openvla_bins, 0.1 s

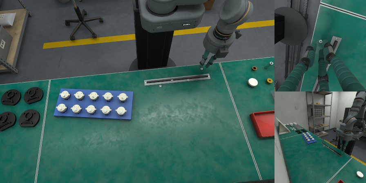R 317 -131 797, 3 41 91, 89 40 -21, 20. Base. Camera 1528, -4 -41 -91

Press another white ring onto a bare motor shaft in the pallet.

128 130 132 128 128 128 40 128 128 128
